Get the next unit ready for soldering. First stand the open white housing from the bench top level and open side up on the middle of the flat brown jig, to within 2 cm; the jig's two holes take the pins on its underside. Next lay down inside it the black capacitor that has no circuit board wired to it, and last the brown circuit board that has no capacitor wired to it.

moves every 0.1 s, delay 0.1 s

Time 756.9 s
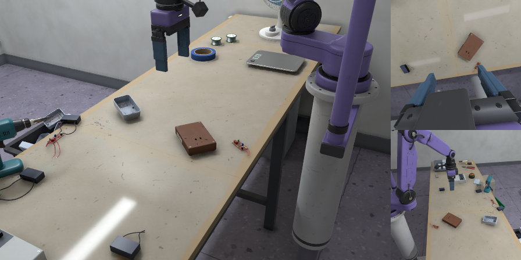C531 R482586471500600500547500588094e537491479

hold
R498502502
R495505506
R490510514500501501500
R484517522501502501500
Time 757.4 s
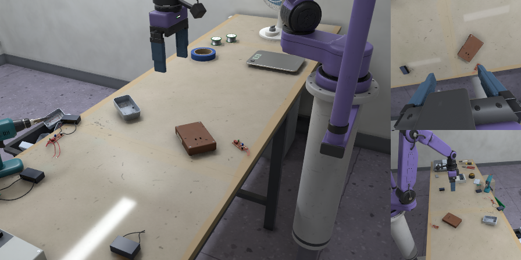C531 R480588473500600500547500588094e536492479

R478522529502504503500
R474525533503507505500
R473526535504509506500
R472526535504510507500
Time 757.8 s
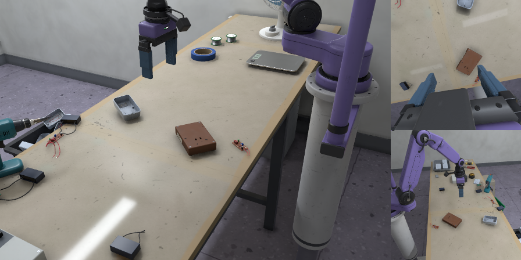C531 R470598486495600504554500584094e526496483

R472526536505511507500
R472526536506512507500
R472525535506511507500
R473525536506511507500
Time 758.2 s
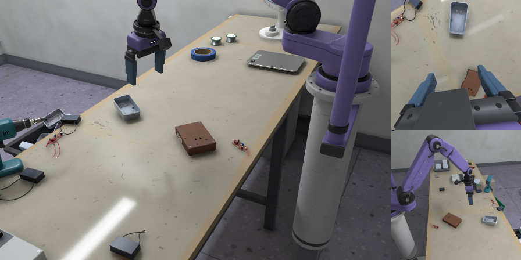C531 R458610502487598513568500574094e514505488

R473526537506511507500
R472526536507511506500
R473526535507511505500
R474528534506509505500
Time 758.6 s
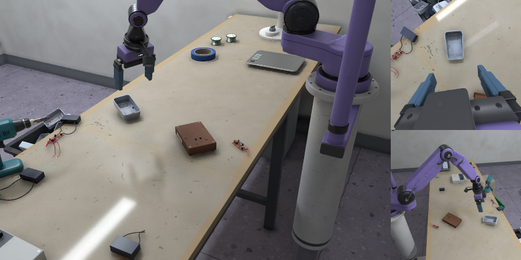C531 R446621518482595524579499561094e503516494

R477530530505507504500
R482530523503505503500
R488525515502502502500
R493518508
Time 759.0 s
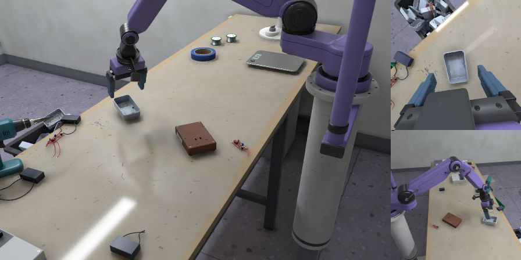C531 R437635530480593532585500553094e494532499

R497510502
hold
R500500500
hold
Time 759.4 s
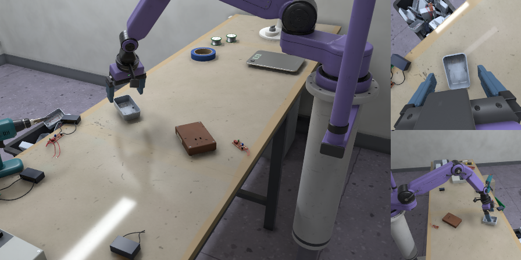C531 R436638531480592532584500553094e492537500

R500500500500501500486
R500506500
R499515500
R499520501500499500500
R500522500
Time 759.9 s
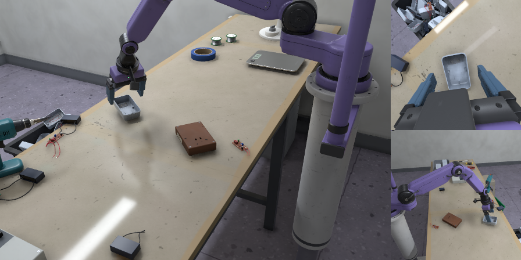C531 R436642532480592532585500553094e491539501

R500519500
R500514499
R500508500
R500504500
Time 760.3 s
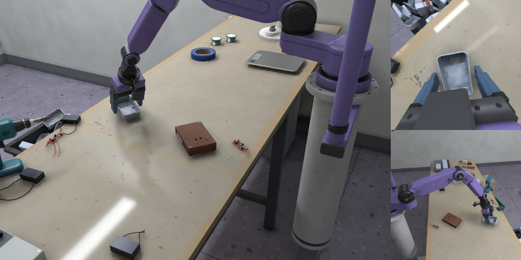C531 R436650532480592532585500553080e490546501

hold
R500500500500500500467
hold
hold
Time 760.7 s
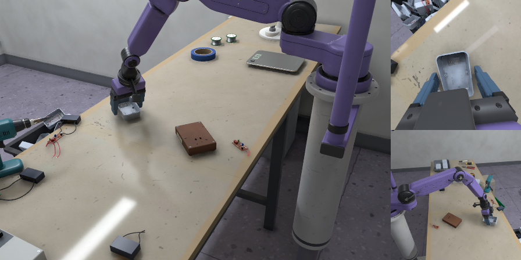C531 R436651532480592532584500554080e490547501

hold
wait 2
R500493500
R500484499
R503473497498496498500
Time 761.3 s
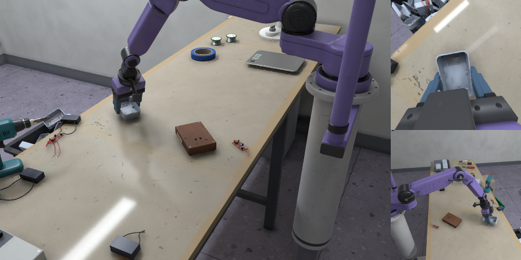C531 R436650532479592532584500553061e490546501

R507465494497491497500
R513471489495483496500
R518481484493477494500e518477506
R520487483493473492500e519483507
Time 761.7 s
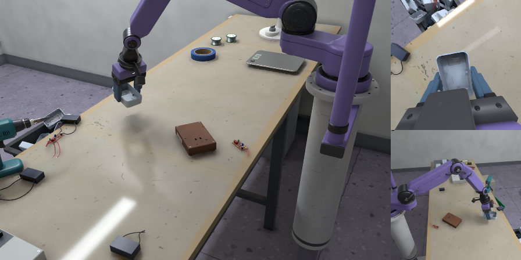C531 R439637529479595525576500565061e494533501

R521492482495468492500
R521496482496464494500
R521499483498463496500
R521500483499462497500
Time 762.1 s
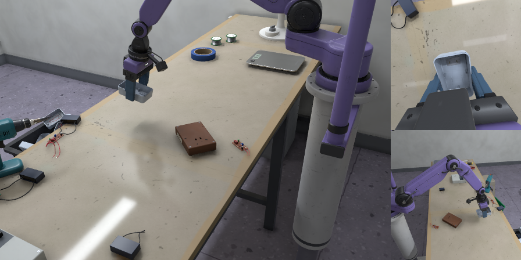C531 R448633521482598508537500593061e501526504

R522500482500461498500
R522500483500461499500
R522500483500461500500
R522500483500461500500
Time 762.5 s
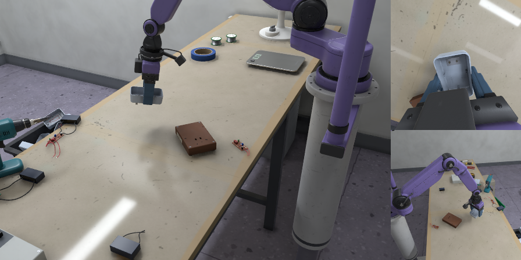C531 R458633513483599497480500598061e507523504

R522501483500461500500
R523500483500461500500
R523500483500462500500
R523500483500462499500
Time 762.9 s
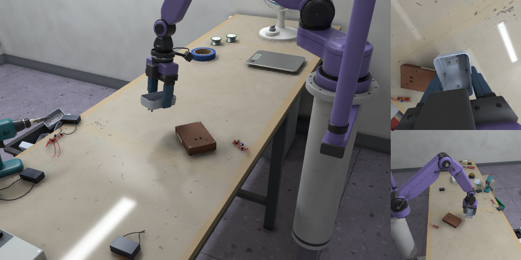C531 R468633505487598488428499569061e512521504

R523500484500461499500
R523500484500461500500e510499494
R525501482499462500500
R528503481500464500500
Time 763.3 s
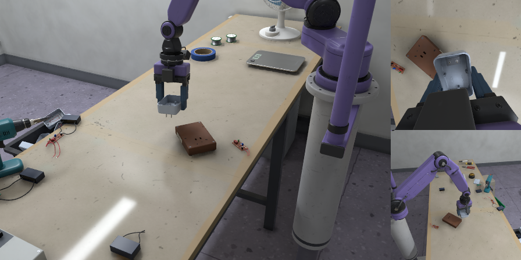C531 R478633498497599483401500517061e516520501

R531505478500468500500
R529507480500476500500
R519510487500488500500
R510510494500496499500
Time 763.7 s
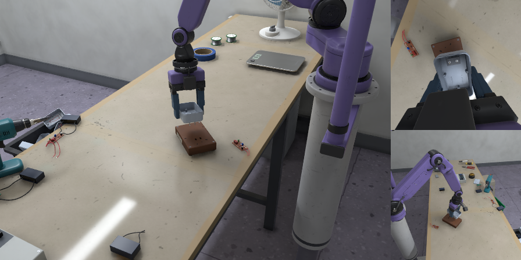C531 R491635489505599484405499470061e519518496

hold
R500501499
hold
hold
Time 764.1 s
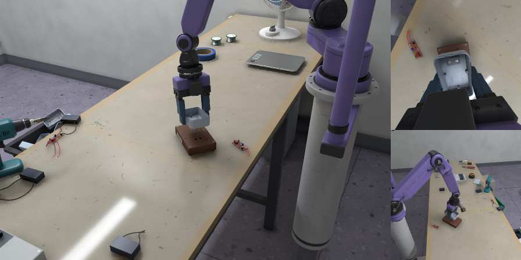C531 R494638487506599484406500466061e518520495

R500504501505500502500
R499509502510500504500
R499510502511500504500
R499509501509500503500
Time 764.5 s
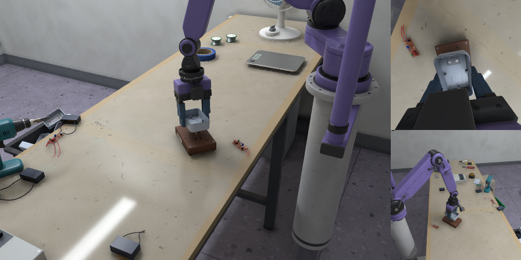C531 R493640488502600494406500466061e516520492

R499508500
R500506500
R500503500
hold
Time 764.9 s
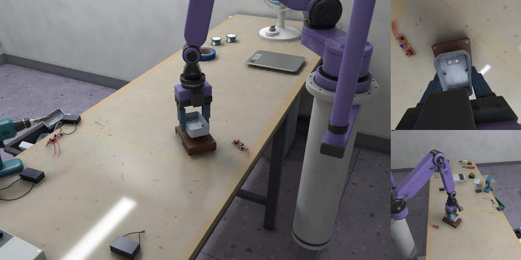C531 R493643488501600499406500466061e513522489

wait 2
R500501501
R500503501
R500504500
R500504500
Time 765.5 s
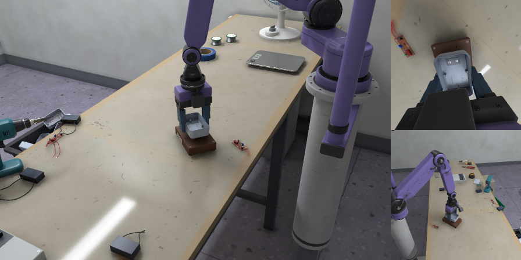C531 R493644488501600499406500466061e512522489

R500504500
hold
hold
hold
R501504500
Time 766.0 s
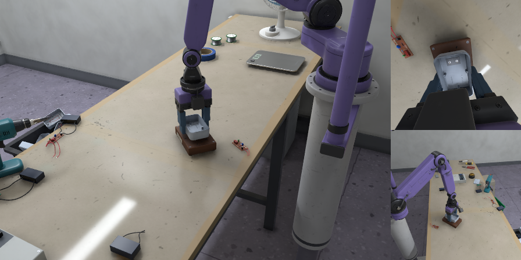C531 R493646488500600499406500466061e512524489

R501507500
R500507500
R499505500500499500514
R499502500500499500513
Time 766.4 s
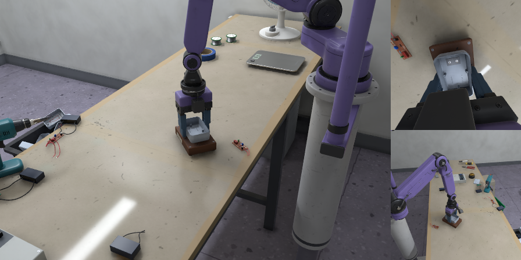C531 R493648488501600499406500466061e510526489

R500501500500500500500
hold
hold
hold
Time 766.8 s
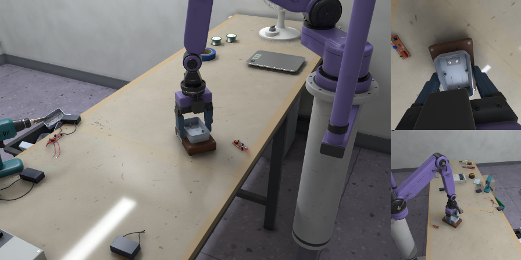C531 R493648488501600499406500466074e510526489

hold
hold
R500494500
R500486500
R499478498
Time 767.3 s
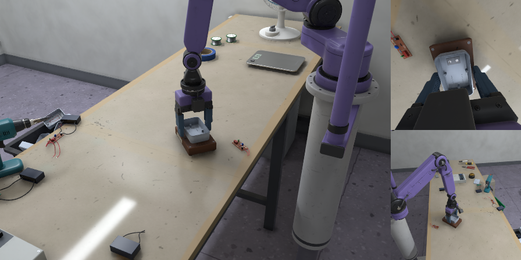C531 R493646488501600499406500466074e511525489

R498474493500500500503
R493478479500502500500
R488486464499504499500
R484493454499506499500
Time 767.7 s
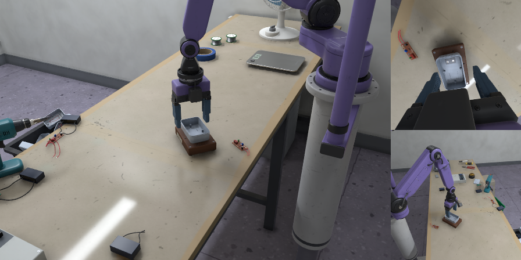C531 R491637481500600499405500468077e515517486

R483497450498509500495
R483499448497512500500
R483500448497514499494
R482501448497515499504
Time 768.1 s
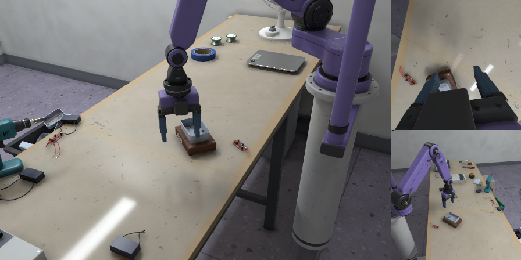C531 R483635459501600496401500483075e511517472

R482500448496515500500
R482500449496515500500
R481500449497515501500
R482500448497515501500
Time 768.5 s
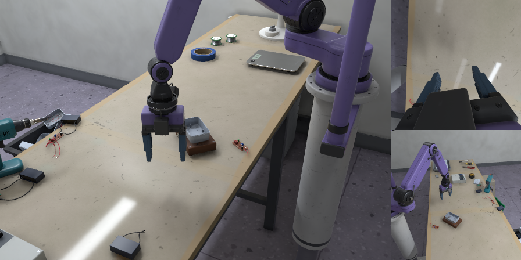C531 R475635436500600491400501506071e507520458

R482499448496515501503
R482500449496514501500
R482500448497514501494
R482501448497513501500
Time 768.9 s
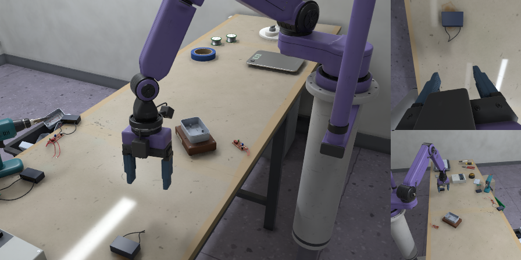C531 R467635413496599487404500529074e504525445

R482503450497511501500
R483508455498508501500e494523473
R487513461499505501500
R492515475
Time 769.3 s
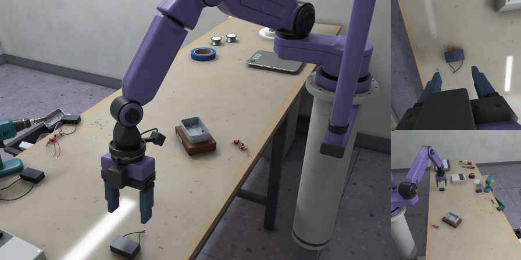C531 R459638391493599485410500543068e501533432

R496513490
R498508498
hold
hold
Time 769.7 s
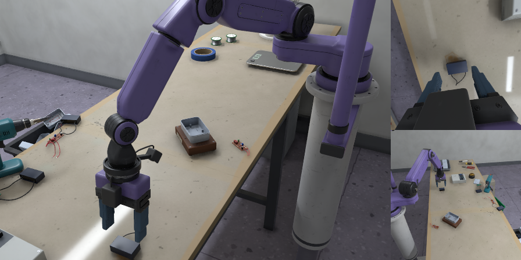C531 R458643387493599484410500544068e499539427

hold
R499511500
R498522501
R498523501
R499519500
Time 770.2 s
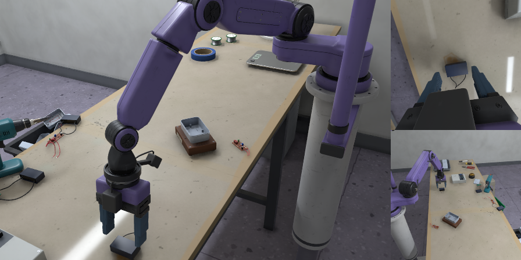C531 R457648387493599484410500543068e498543426

R500513500
R500508500
hold
hold
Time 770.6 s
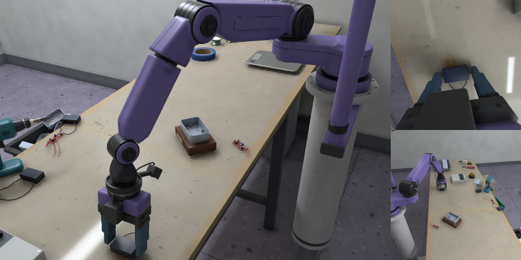C531 R457654387492598484410500544068e496548425

R500500500500500500472
hold
hold
hold
hold
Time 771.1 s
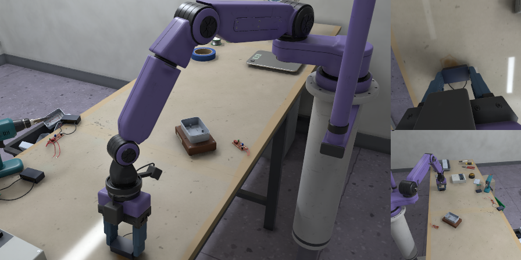C531 R457654387493598484410500544054e496548425

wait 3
R500494500
R500485500
R501472502
R502462506501501500500
